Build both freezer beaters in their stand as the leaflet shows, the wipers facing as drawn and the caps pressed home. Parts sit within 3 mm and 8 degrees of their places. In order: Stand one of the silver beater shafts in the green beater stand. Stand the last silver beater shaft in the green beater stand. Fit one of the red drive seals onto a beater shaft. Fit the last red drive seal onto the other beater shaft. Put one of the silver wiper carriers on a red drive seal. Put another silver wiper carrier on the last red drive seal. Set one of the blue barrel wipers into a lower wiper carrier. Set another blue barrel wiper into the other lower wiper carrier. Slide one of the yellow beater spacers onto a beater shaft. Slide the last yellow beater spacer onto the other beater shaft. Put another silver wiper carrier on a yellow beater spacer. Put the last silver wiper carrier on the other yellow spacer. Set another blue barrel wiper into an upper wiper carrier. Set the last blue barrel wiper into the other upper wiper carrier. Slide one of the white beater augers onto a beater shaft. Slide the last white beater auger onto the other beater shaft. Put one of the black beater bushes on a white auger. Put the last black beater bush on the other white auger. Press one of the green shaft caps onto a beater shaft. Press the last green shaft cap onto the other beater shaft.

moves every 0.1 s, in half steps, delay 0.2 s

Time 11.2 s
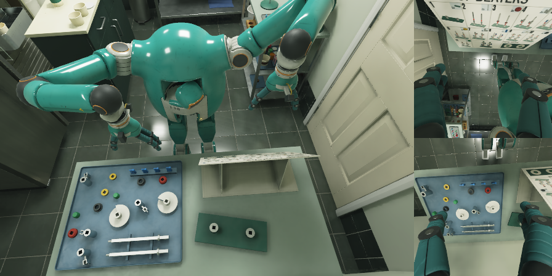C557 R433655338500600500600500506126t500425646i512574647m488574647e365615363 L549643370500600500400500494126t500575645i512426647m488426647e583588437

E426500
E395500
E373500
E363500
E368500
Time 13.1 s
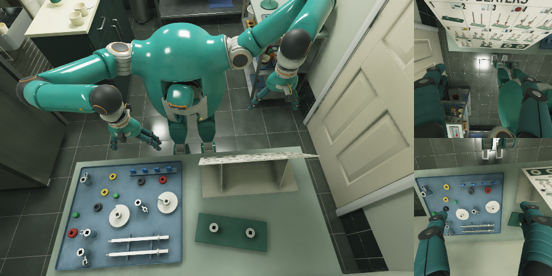C557 R433655338500600500600500506126t500425646i512574647m488574647e365615363 L549643370500600500400500494126t500575645i512426647m488426647e583588437

R489500505500504500500 B500500507
R486500503500504500500 B500500509
R484500503500504500500 B500500511
R481500506500504500500 B500500513
R479500506500506500500 B500500514
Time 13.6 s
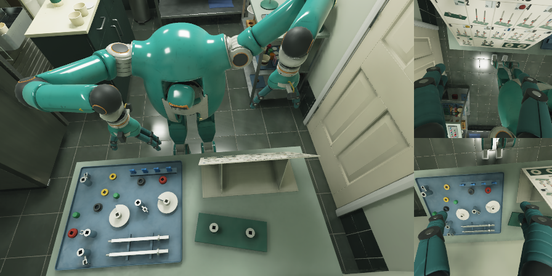C557 R433655338500600500600500506126t500425646i512574647m488574647e364615362 L551643373500600500400500491126t500575645i512426647m488426647e583588441

R477500506500506500500 B500500515
R477500508500508500500 B499500516
R475500508500508500500 B499500518
R473500508500508500500 B500500519
R471500508500508500500 B500500520
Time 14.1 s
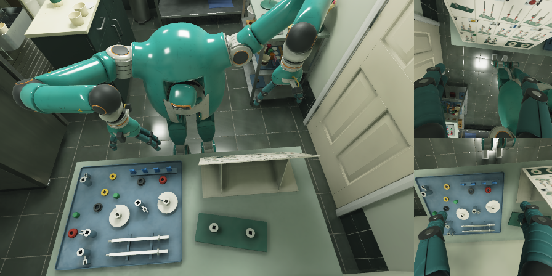C557 R432655338500600499600500506126t500425646i512574647m488574647e363615360 L555643378500600500401500485126t500575645i512426647m488426647e583588449

R471500508502508500500 B500500521
R469500509502508502500 B500501522
R467500511500508502500 B500501522
R467500513500510500500 B500500522
R467500512500510500500 B499500523
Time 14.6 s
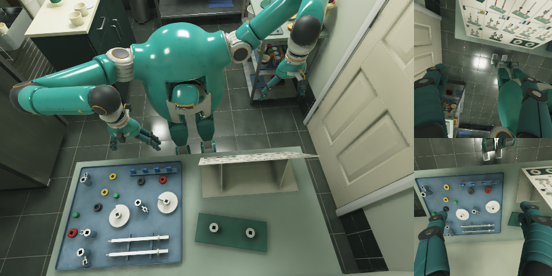C557 R432655338500600500600500506126t500425646i512574647m488574647e363615357 L559643386500600500403500477126t500575645i512426647m488426647e582588458

R464500509500510500500 B499500524
R466500511500510500500 B500500524
R466500512500510500500 B500500524
R466500510500510500500 B500500524
R466500511500510500500 B500500524
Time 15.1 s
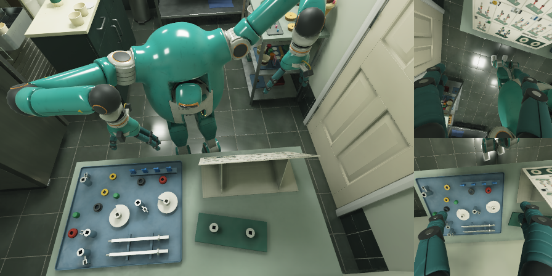C557 R432655339500600500600500506126t500425646i512574647m488574647e361615355 L564643395500600500405500469126t500575645i512426647m488426647e580588469

R465500510500508500500 B500500524
R467500512500508500500 B499500524
R467500511500510500500 B499500523
R467500511500510500500 B500501522
R469500508502508500500 B500501522
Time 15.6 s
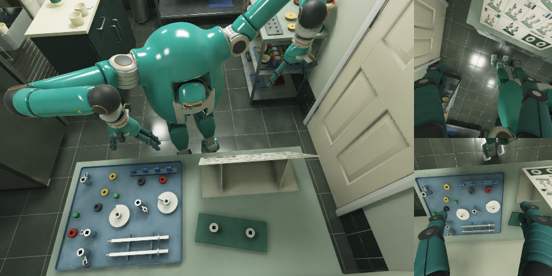C557 R432655338500600499600500506126t500425646i512574647m488574647e361614353 L568643404500600500408500460126t500575645i512426647m488426647e577588480

R473500508502508502500 B500500521
R472500510500508502500 B500500520
R470500509500508500500 B500500519
R474500507500508500500 B500500518
R478500508500506500500 B500500517
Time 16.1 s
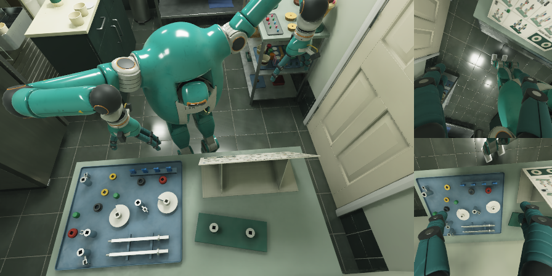C557 R432655338500600500600500506126t500425646i512574647m488574647e361614353 L571643413500600500412500453126t500575645i512426647m488426647e573588489

R478500507500506500500 B499500515
R480500506500506500500 B499500514
R482500506500506500500 B500500513
R484500504500504500500 B500500511
R487500503500504500500 B500500509
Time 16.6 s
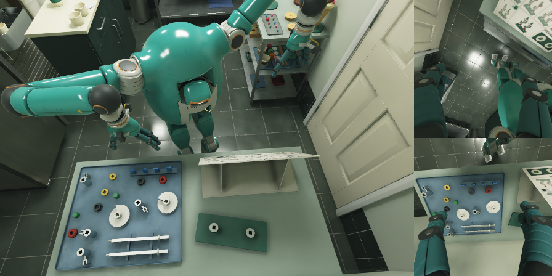C557 R432655339500600500600500506126t500425646i512574647m488574647e361613353 L572643420500600500415500447126t500575645i512426647m488426647e570588495

R489500503 B500500508
R491500504500502500500 B500500507
R493500502 B500500505
R496500501500502500500
B500500501
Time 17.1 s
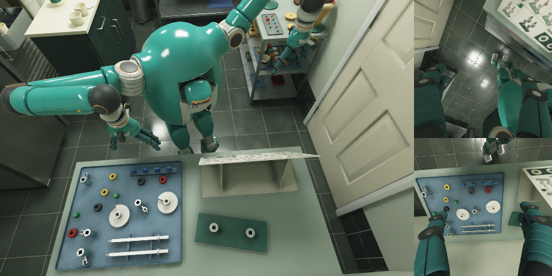C557 R432655338500600500600500506126t500425646i512574647m488574647e361612353 L572643423500600500417500445126t500575645i512426647m488426647e569588498

hold
hold
hold
R498504493500494500500t500502500i500499500m500499500
R498506487500488500500t500507503i500495502m500495502
R496510478500484500500t500504501i500498501m500498501
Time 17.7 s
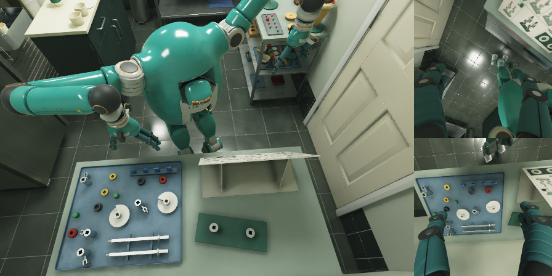C557 R432655338500600499600500506126t500425646i512574647m488574647e360612353 L573643423500600500417500444126t500575645i512426647m488426647e569588498

R495512469500478500500t500511503i500491502m500491502
R493516462500472500500t500499498i500499499m500499499
R493518460500470500500t500504498i500495499m500495499
R493518460500470500500t500502499i500502499m500502499
R494516458500470500500t500511502i500492502m500492502
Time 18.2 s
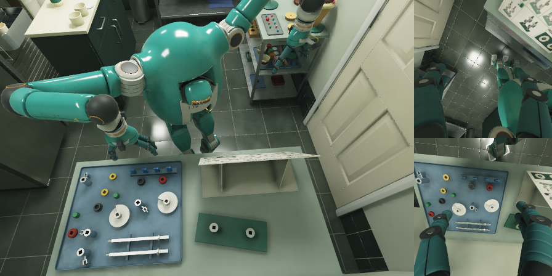C557 R431659330500600500596500526117t500433647i512567648m488567648e360613353 L573643423500600500417500444126t500575645i512426647m488426647e569588498

R494516458498468499500t500503499i500496499m500496499
R492516458498468501500t500504499i500491499m500491499
R491516460499470502500t500505498i500493498m500493498
R493518460500470500500t500507499i500491499m500491499
R494518458500468500500t500507500i500496500m500496500
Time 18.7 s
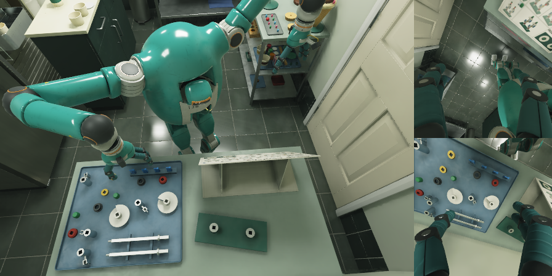C557 R428663319500600500584500554102t500440646i512559647m488559647e362615350 L573643423500600500417500444126t500575645i512426647m488426647e569588498

R492518458500468500500t500506500i500493500m500493500
R492518458498470499500t500506500i500495500m500495500
R492518458498470499500t500507500i500492500m500492500
R494518458500470500500t500507500i500495500m500495500
R494518457500470500500t500507500i500492500m500492500
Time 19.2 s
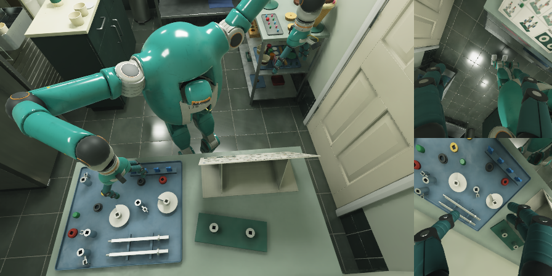C557 R426668307500600500565500576082t500450646i512549647m488549647e364617347 L573643423500600500417500444126t500575645i512426647m488426647e569588498

R494524457499468502500t500506500i500495500m500495500
R494530457498468501500t500506500i500492500m500492500
R495546455498470499500t500503500i500495500m500495500
R497564453500470500500t500507500i500492500m500492500
R496574451500470500500t500505500i500495500m500495500
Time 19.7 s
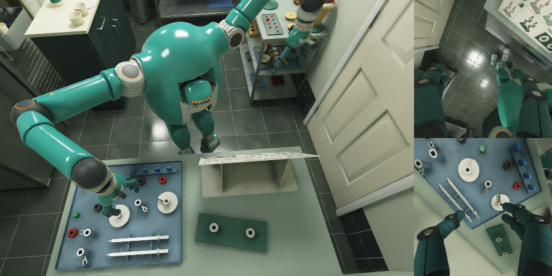C557 R425675295500600500540500592063t500460646i512540647m488540647e368621342 L573643423500600500417500444126t500575645i512426647m488426647e569588498

R495574448498468499500t500508500i500492500m500492500e519522479
R494572450498468499500i500495500m500495500
R496568451498470499500t500506500i500495500m500495500
R495562455498472499500t500506500i500495500m500495500
R494556458500474500500t500506500i500495500m500495500
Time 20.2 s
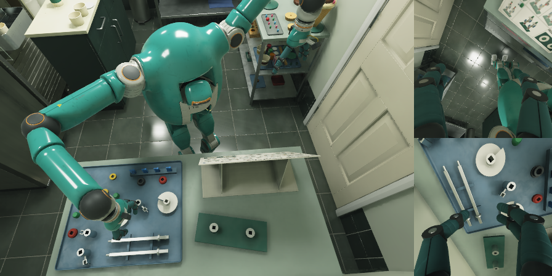C557 R424695282500600501511499599046t500468646i512531647m488531647e374629335 L573643423500600500417500444126t500575645i512426647m488426647e569589498

R495544467500480500500t500505500i500495500m500495500
R498534479498488501500t500503499i500498499m500498499
R499518489498494501500t500510497i500493498m500493498
Rt500504499i500498499m500498499
Rt500507498i500495499m500495499
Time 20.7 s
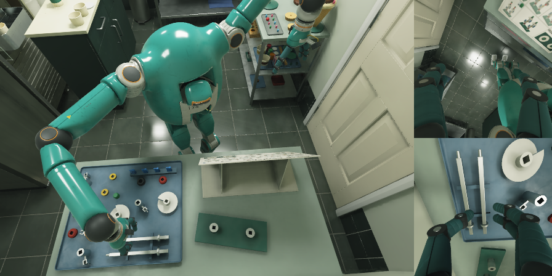C557 R423708273500600500493500600032t500476645i512525646m488525646e379635331 L573643423500600500417500444126t500575645i512426647m488426647e569589498

Rt500496501i500501501m500501501
hold
R499508502
R499518504
R501528504
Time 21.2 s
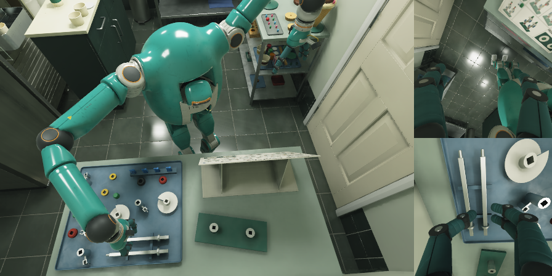C557 R422708273499600500492500600028t500478645i512523646m488523646e379635331 L573643423500600500417500444126t500575645i512426647m488426647e569589498

R501534504
R499542502
R498546501
R499544502
R500540500
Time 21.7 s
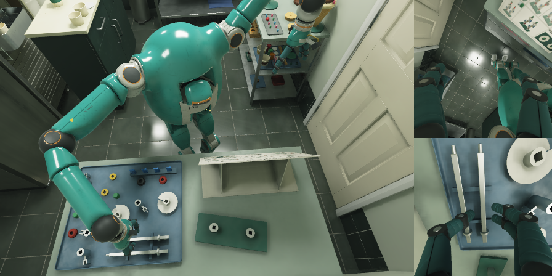C557 R422717274499600500492500600029t500477645i512523646m488523646e379639331 L573643423500600500417500444126t500575645i512426647m488426647e569589498

R501530498
R500522500500502500500
R500512500
hold
hold
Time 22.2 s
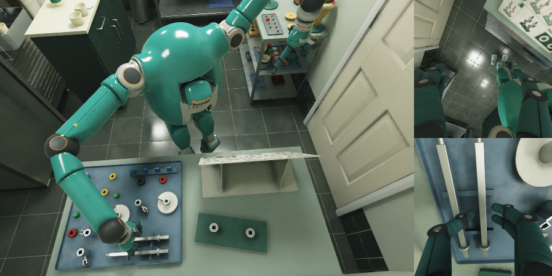C557 R422726274499600500493500600029t500477645i512523646m488523646e380643330 L573643423500600500417500444126t500575645i512426647m488426647e569589498

hold
Rt500504500i500496500m500496500
R500500500
Ri500495500m500495500
Rt500504500i500495500m500495500
Ri500496500m500496500
Rt500504500i500495500m500495500
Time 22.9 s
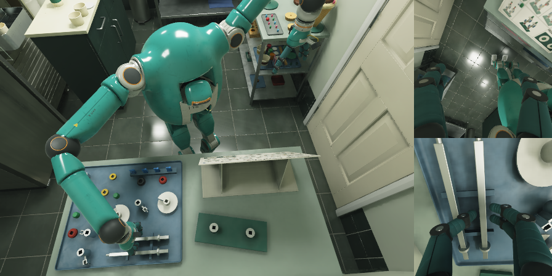C557 R422726274499600500493500600020t500481645i512518646m488518646e380643330 L573643423500600500417500444126t500575645i512426647m488426647e569589498

Rt500504500i500495500m500495500
Ri500495500m500495500
Rt500504500i500495500m500495500
Rt500499500i500499500m500499500
Rt500510495i500492496m500492496
Rt500521489i500483492m500483492
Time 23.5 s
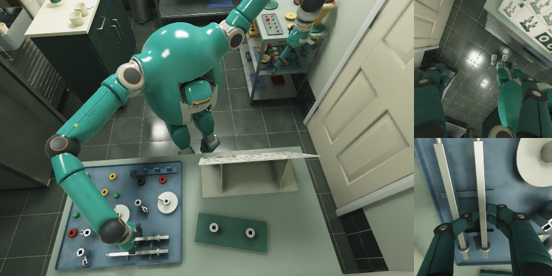C557 R422726274499600500493500600010t500486645i512512647m488512647e380643330 L573643423500600500417500444126t500575645i512426647m488426647e569589498

Rt500529483i500478488m500478488
hold
Ri500478489m500478489
Rt500526485
hold
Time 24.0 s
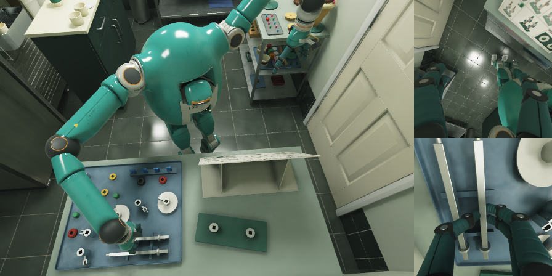C557 R422726274499600500493500600005t500488644i512511646m488511646e380643330 L573643423500600500417500444126t500575645i512426647m488426647e569589498

hold
R501482502
R501464502
R502444501e494468507
R499434502501502498500
R500436500502508494500
R501456502502518492500
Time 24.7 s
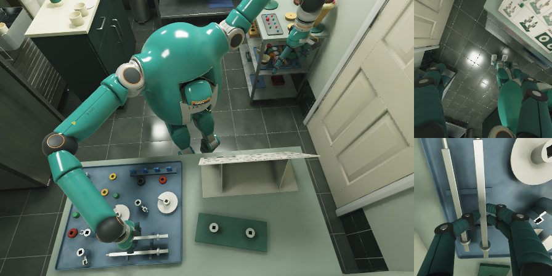C557 R422717274500600500494500600006t500488644i512511646m488511646e379637332 L573643423500600500417500444126t500575645i512426647m488426647e568588498

R500464500502526488500
R499472502503530484500
R499478502505532485500
R504478501505532485500
R504478501505532485500
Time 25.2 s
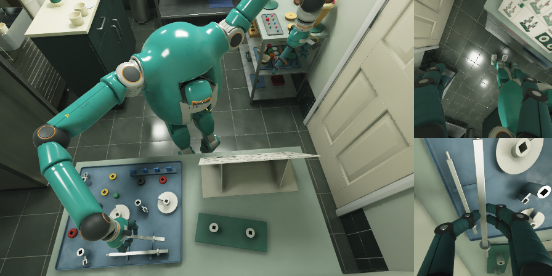C557 R423707274510599501515498599006t500488644i512511646m488511646e375634334 L573643423500600500417500444126t500575645i512426647m488426647e569588498

R503478503507530485500
R503478505508530486500
R503480505507530485500
R505480504507530483500
R505480504509532484500
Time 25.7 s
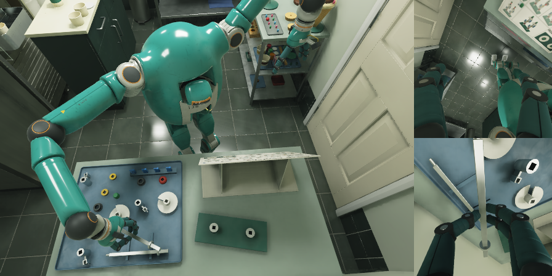C557 R424701275524597502542488590006t500488644i512511646m488511646e371631337 L573643423500600500417500444126t500575645i512426647m488426647e569588498

R505480504510530486500
R503480503511530484500
R506482502511530484500
R508484502513528485500
R508482502513528485500
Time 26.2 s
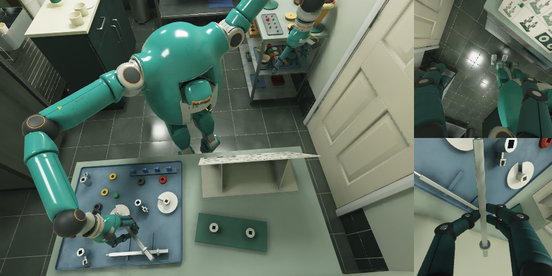C557 R426696276538592501564473572005t500488644i512511646m488511646e368629340 L573643423500600500417500444126t500575645i512426647m488426647e569588498

R508482502513528485500
R509484505515528486500
R511484505515528486500
R511482503515528484500
R510482503515526484500
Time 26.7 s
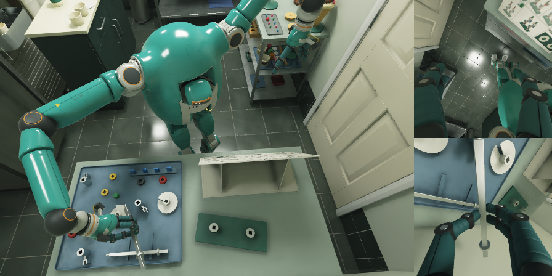C557 R428692277551586501575455548005t500488644i512511646m488511646e365628342 L573643423500600500417500444126t500575645i512426647m488426647e569588498

R511484503517526484500
R513486504519526485500
R515488505519526485500
R515488505517524484500m500477488
R515486505517524484500
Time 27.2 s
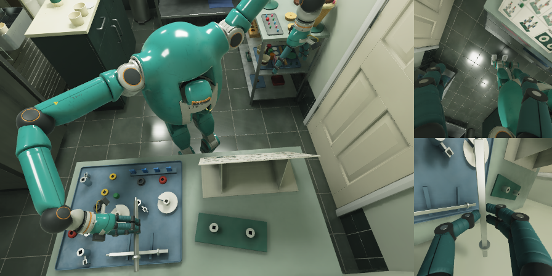C557 R432688278563578500576438520005t500488644i512511646m488511646e364627344 L573643423500600500417500444126t500575645i512426647m488426647e569588498

R515486505519524485500
R517488505521524485500
R517490505522522484500e499492502
R518490503522522484500
R518488503522522484500
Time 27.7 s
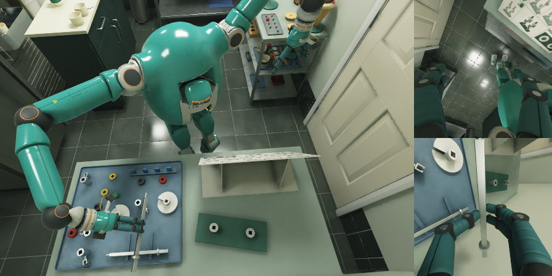C557 R437684279573568498568427490005t500488644i512511646m488511646e363626345 L573643423500600500417500444126t500575645i512426647m488426647e569588498

R517490505524520484500
R522490504524520484500e493514502
R524492505524518484500e489530503
R521494506524518482500e488534505 Le502502501
R521496506524518482500
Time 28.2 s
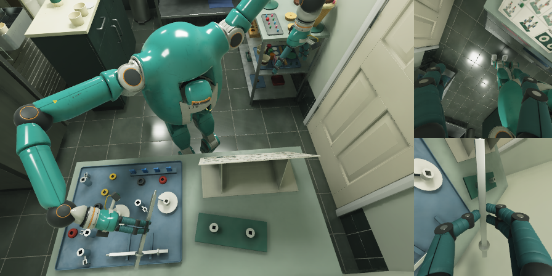C557 R443681280582557496551423461005t500488644i512511646m488510646e361629346 L573643423500600500417500444126t500575645i512426647m488426647e568587498

R523492507524518482500
R524486505524516482500
R524492505526514483500
R526492504526514483500
R526494504528514483500
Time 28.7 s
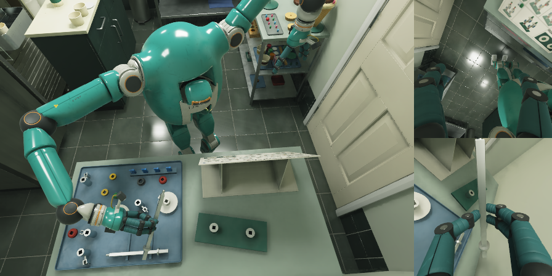C557 R449680281590544494531429436005t500488644i512511646m488510646e359637347 L573643423500600500417500444126t500575645i512426647m488426647e569588498

R526494504528514483500
R528494504526512483500
R530496505527512481500
R530496505527510481500
R530498505529510481500
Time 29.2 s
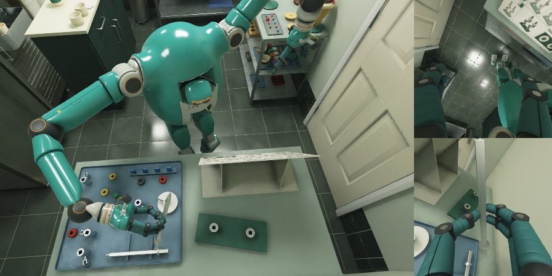C557 R457678282595530492511445417005t500488644i512511646m488510646e359647347 L573643423500600500417500444126t500575645i512426647m488426647e569588498

R532498505529508481500
R532498505529508481500
R533496508529508481500
R536500507529506481500e515550500
R536500505529504481500e519554499
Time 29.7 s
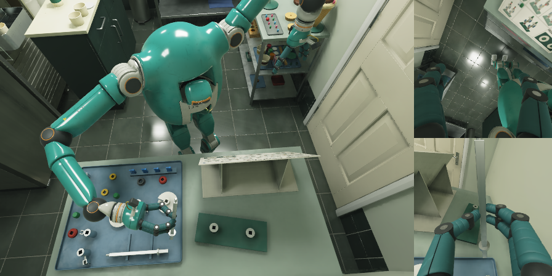C557 R465677284598516490495470405005t500488644i512511646m488510646e361659347 L573643423500600500417500444126t500575645i512426647m488426647e569588498

R532500503526504483500e519552499
R528498504523504486500e518546503
R522498504518502489500t500525486
R515496505511502491500
R508504502507502496500
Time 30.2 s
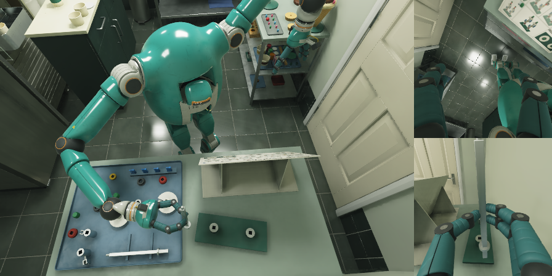C557 R474677285599503489489495401005t500488644i512511646m488511646e366671347 L573643423500600500417500444126t500575645i512426647m488426647e569588498

hold
hold
hold
R508500500e509512498
R521500500
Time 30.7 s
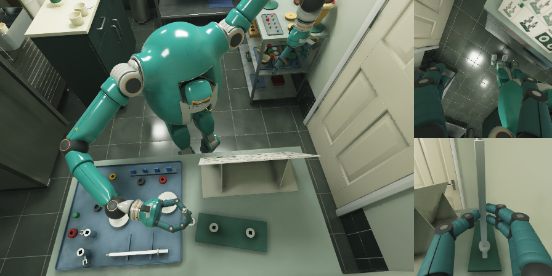C557 R476677285599501488488500401005t500488644i512511646m488511646e367673347 L573643423500600500417500444126t500575645i512426647m488426647e569588498

R536502498e524520489
R545502495e534524485
R554502495e543528484
R558496494e546526485
R560502495e550528486
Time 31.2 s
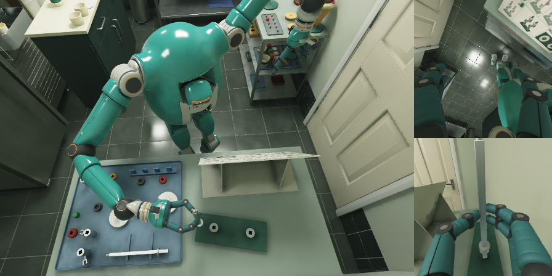C557 R486677284599500488488500401005t500488644i512511646m488511646e374679344 L573643423500600500417500444126t500575645i512426647m488426647e569588498

R559502497
R560502495
R560502495499502502500
R560502495
R560502495
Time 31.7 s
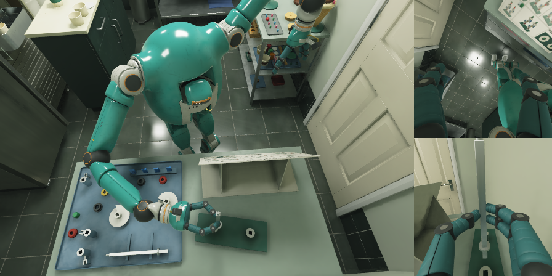C557 R503678283599501488488500401005t500488644i512511646m488511646e388683338 L573643423500600500417500444126t500575645i512426647m488426647e569588498

R559502493
R559502493
R558504494
R557506496
R554512495
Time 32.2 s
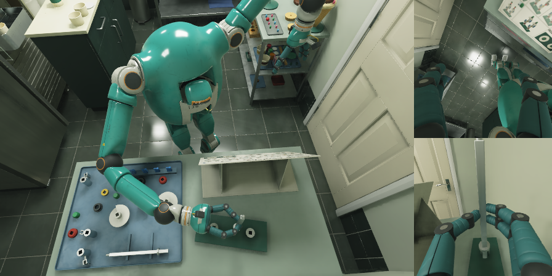C557 R519679281599501487487500401005t500488644i512511646m488510646e402683334 L573643423500600500417500444126t500575645i512426647m488426647e569588498

R545518497
R532516497
R522510496498500501500
R511502497
hold
